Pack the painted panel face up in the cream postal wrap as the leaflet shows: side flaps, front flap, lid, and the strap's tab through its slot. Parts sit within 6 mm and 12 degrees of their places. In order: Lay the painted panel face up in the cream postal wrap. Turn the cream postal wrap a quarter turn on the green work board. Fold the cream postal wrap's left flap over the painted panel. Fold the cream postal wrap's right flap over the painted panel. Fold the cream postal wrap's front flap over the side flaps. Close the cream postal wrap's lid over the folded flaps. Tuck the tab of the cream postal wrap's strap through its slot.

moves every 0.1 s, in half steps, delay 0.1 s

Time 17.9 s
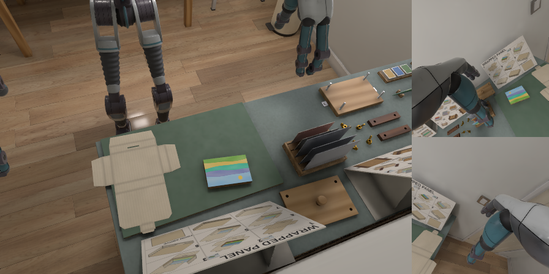C560 R436595308500600500527500404119t521487652i530630654m506630655e335595373 L562609378500600500473500596119t521514652i530370654m506370654e604631472

B506530513
B506526511
B505520509
B503513506
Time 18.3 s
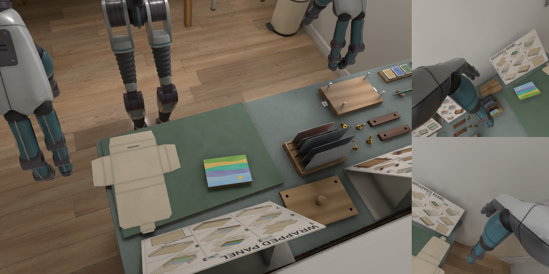C560 R454595309499600500530500405119t521487652i530630654m506630655e351595370 L578609383500600500470500595119t521514652i530370654m506370654e616631479

B501506503
hold
hold
hold
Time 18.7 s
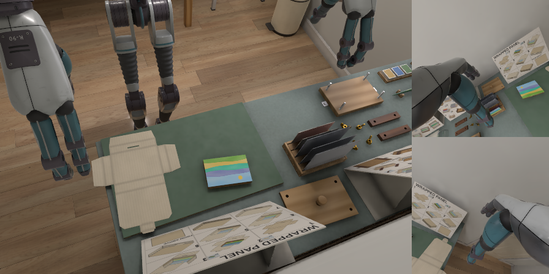C560 R456595309500600500531500405119t521487652i530630654m506630655e353595370 L579609384500600500469500595119t521514652i530370654m506370654e618631480

hold
hold
hold
hold
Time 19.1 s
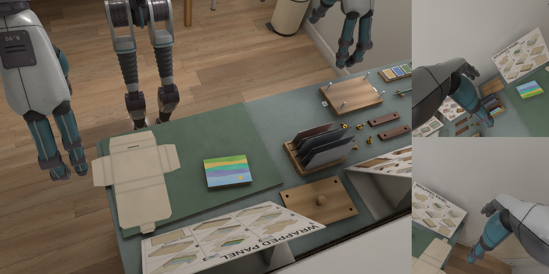C560 R456595309500600500531500405119t521487652i530630654m506630655e353596370 L580609383500600500469500595119t521514652i530370654m506370654e618631480

hold
hold
R500502500
R505504502501500497500
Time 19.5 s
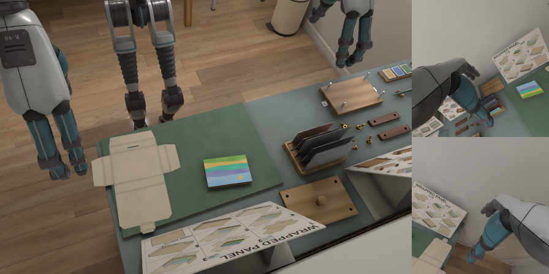C560 R456595309500600500531500405119t521487652i530630654m506630655e353596370 L579609383500600500469500595119t521514652i530370654m506370654e618631480

R512506506505502496500
R513510509507502492500e498500501 L500500500
R517514512510502489500e495498503
R521516516513504485500e495502503
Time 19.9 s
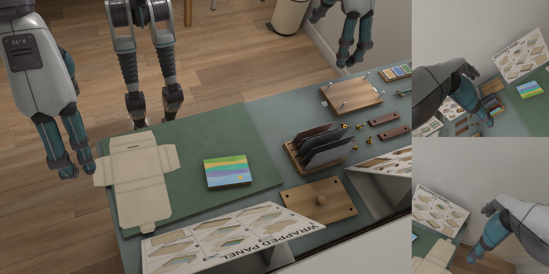C560 R459598311505600505530503405119t521487652i530630654m506630655e353596370 L579609383500600500469500595119t521514652i530370654m506370654e618631480

R527518520516504483500e496504502
R531522523518506482500e496504502
R534526526521508479500e495506503
R539526530526510476500e493508503
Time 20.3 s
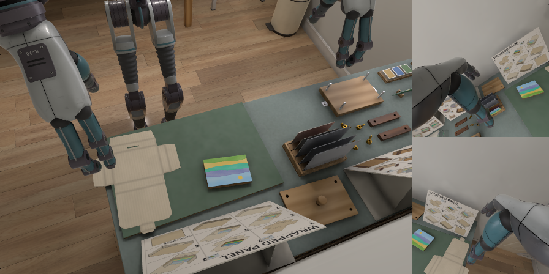C560 R466602317519597517526512404119t521487652i530630654m506630655e352597371 L579609383500600500469500595119t521514652i530370654m506370654e618631480

R541524536530512475500e493506503
R543522539535514472500e491508504
R542522542539516470500e489510505
R543518544543520470500e489510505
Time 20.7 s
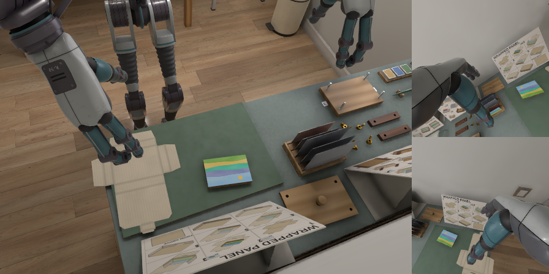C560 R476606326539584537521531407119t521486652i530630654m506630655e350598371 L579609383500600500469500595119t521514652i530370654m506370654e618631480

R544516546548522470500e489510505
R544512546552524471500e489510505
R544510546558528472500e489510505
R543504544565530473500e489510505
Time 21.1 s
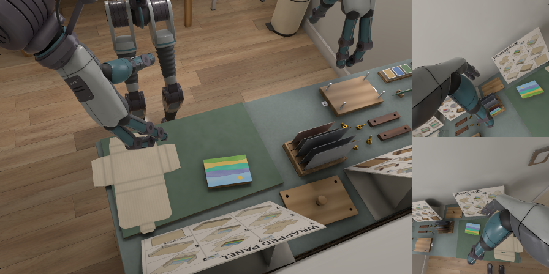C560 R486608336562556555514560421119t521486652i530630654m506630654e348600372 L579609383500600500469500595119t521514652i530370654m506370654e618631480

R543500539569532474500e492512506
R545498534575534475500e492512506
R548496530578534478500e495512503
R550494525584536480500e500516500
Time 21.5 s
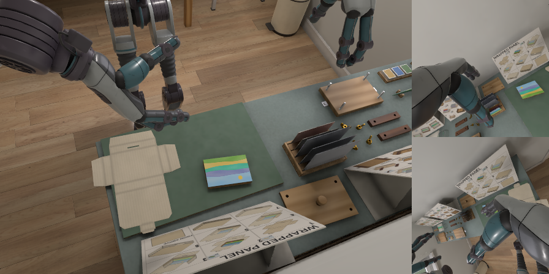C560 R497606344582513555513591460119t521486652i530630654m506630654e347602373 L579609384500600500469500595119t521514652i530370654m506370654e618631480

R554492516586538481500e504516498
R560492509590538484500e509514496
R564502505595538486500e517518490
R571506499600538488500e525518488
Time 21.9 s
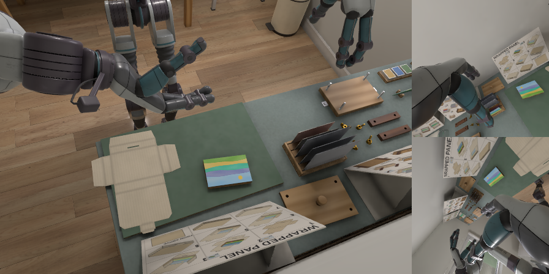C560 R510603345593475525521596519119t521486652i530630654m506630654e349606372 L579609384500600500469500595119t521514652i530370654m506370654e618631480

R575516495602538491500e532518484
R574526489604538495500e539518484
R573544485607538496500e542524482
R571550482607538497500e545520483
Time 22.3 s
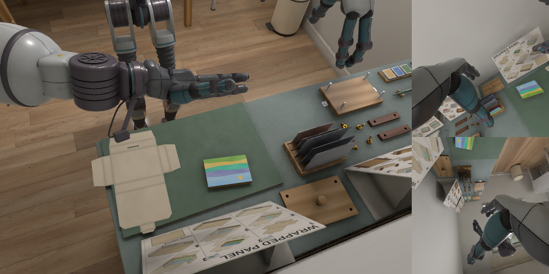C560 R526608341592470475538558572119t521486652i530630654m506630654e357609368 L579609384500600500469500595119t521514652i530370654m506370654e618631480

R566564480606538500500
R558568477600540501500
R552574475597540503500
R547576478594542502500
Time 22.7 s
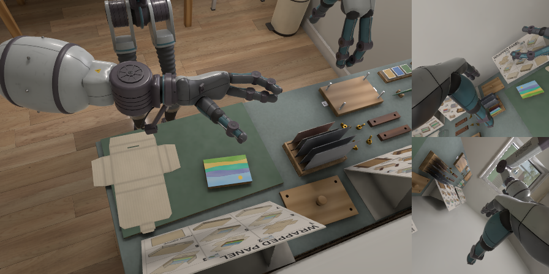C560 R538624334579504439561498579119t521486652i530630654m506630654e368613365 L579609383500600501469500595119t521514652i530370654m506370654e618631480

R541574478589544502500
R535576481585544502500e553510486
R530574484580546500500e553504486
R525574488573548500500e554506488
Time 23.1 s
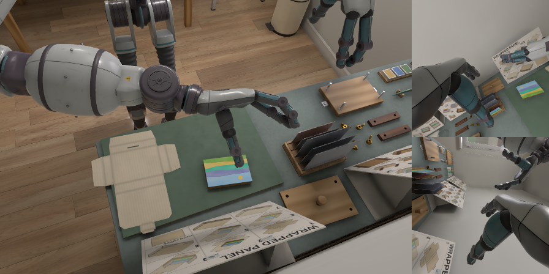C560 R545642329558547433581458541119t521486652i530630654m506630654e379615362 L579609383500600500469500595119t521514652i530370654m506370654e618631480

R520574495569548500500e553508490
R516572501566548499500e554506492
R510572506562548499500e552506493
R505570511556548502500e550506494
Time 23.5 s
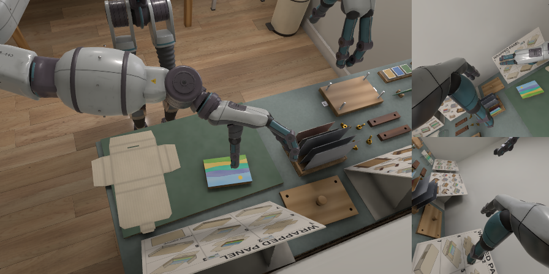C560 R547659330537577448586451488119t521486652i530630654m506630654e390617360 L579609383500600500469500595119t521514652i530370654m506370654e618631480

R501568515552548502500e551506496
R498562519546548503500e549504496
R495560522542548504500e547502497
R492556526537546504500e546502498
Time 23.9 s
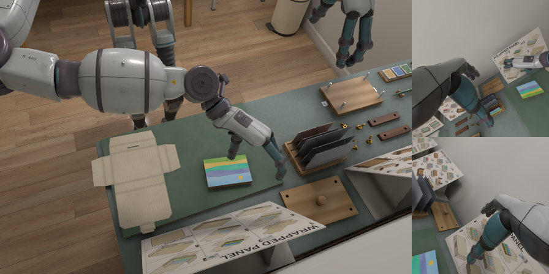C560 R546674334521593469574464443119t521486652i530630654m506630654e399618359 L579609383500600500469500595119t521514652i530370654m506370654e618631480

R489550528531544505500e544502499
R486546527528542507500e540502501
R486542527525540506500e540502501
R485536525521536508500e536500501
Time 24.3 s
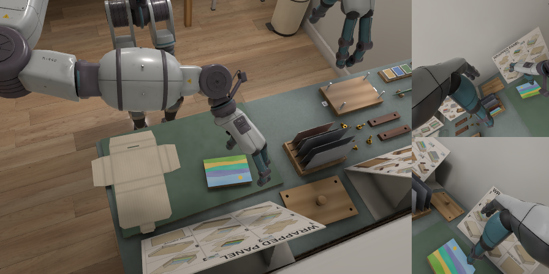C560 R542684340511598486553482417119t521486652i530630654m506630654e407619360 L579609383500600500469500595119t521514652i530370654m506370654e618631480

R485532525517534507500e534502502
R486526522512530507500e531500501
R486522522512526507500e529500501
R486520518510524506500e525502501
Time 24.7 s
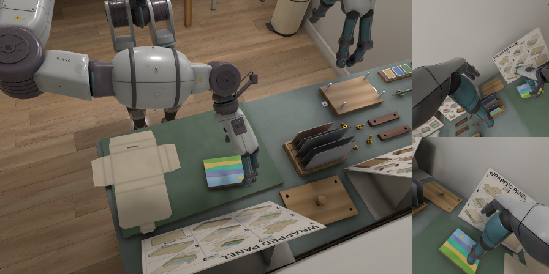C560 R539690346505600495534494406119t521486652i530630654m506630654e413620360 L579609384500600501469499595119t521514652i530370654m506370654e618631480

R487512515507522505500e522500500
R490512516505518506500e521500501
R493510512504512505500e516500501
R495504507502508504500
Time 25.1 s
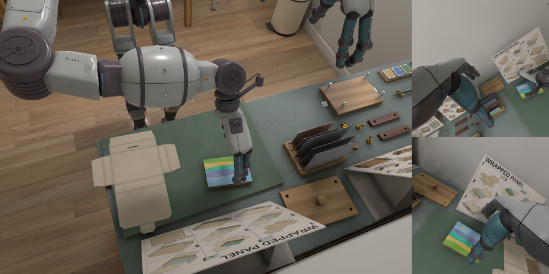C560 R536693349501600499521499402119t521486652i530630654m506630654e416620360 L579609383500600500469500595119t521514652i530370654m506370654e618631480

R495506504502506504500
hold
hold
hold
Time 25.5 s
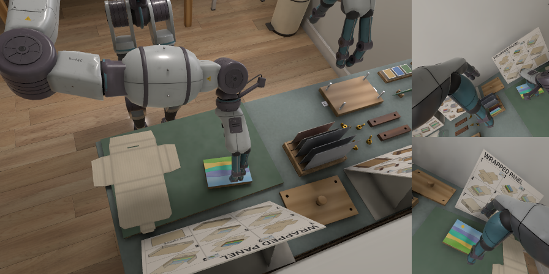C560 R536693349500600500518500402119t521486652i530630654m506630654e417620360 L579609383500600500469500595119t521514652i530370654m506370654e618631480

R501534502t500501500
R501568502t500505501i500497501m500498500e506534508
R498582501t500501500i500499500e506540508
R501564497i500498500m500498500e503532507
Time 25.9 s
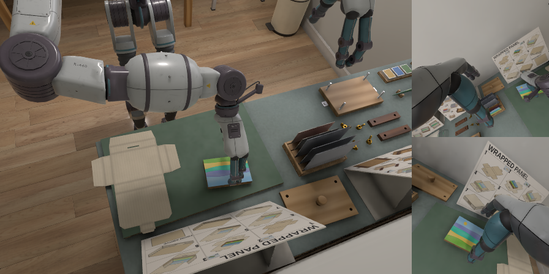C560 R536704350500600500519500402118t522490653i530628654m506629654e418626361 L579609384500600500469500595119t521514652i530370654m506370654e618631480

R500542500t500499500e503522505
hold
hold
hold
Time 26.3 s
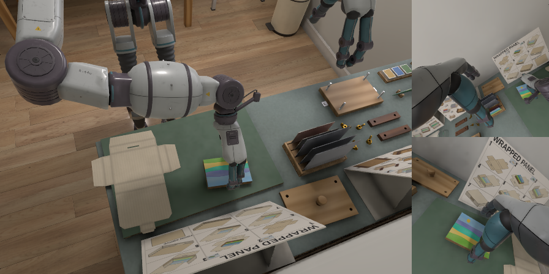C560 R536709350500600500518500402119t522488653i530627654m506628654e419628362 L579609384500600500469500595119t521514652i530370654m506370654e618631480

hold
R499500498
hold
R499500498
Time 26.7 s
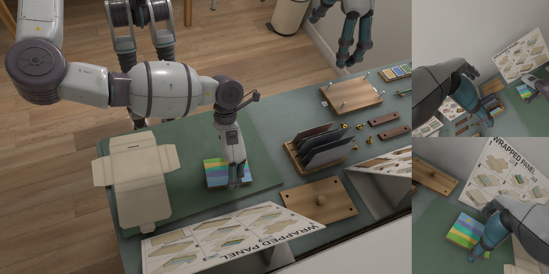C560 R536709349500600500518500402119t522489653i530627654m506628654e418629362 L579609383500600500469500595119t521514652i530370654m506370654e618631480

hold
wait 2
R501522497
R502542495
R501546497500502500500
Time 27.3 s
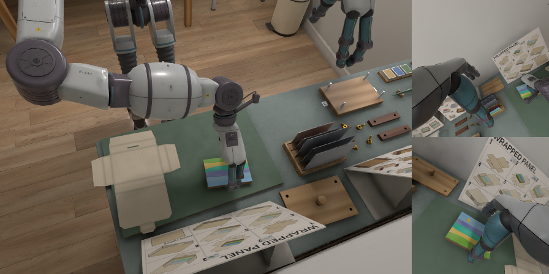C560 R536714349500600500519500402119t522489653i530627654m506628654e419631363 L579609384500600500469500595119t521514652i530370654m506370654e618631480

R501534497e506514504
R500530500
R500526500
R501516502
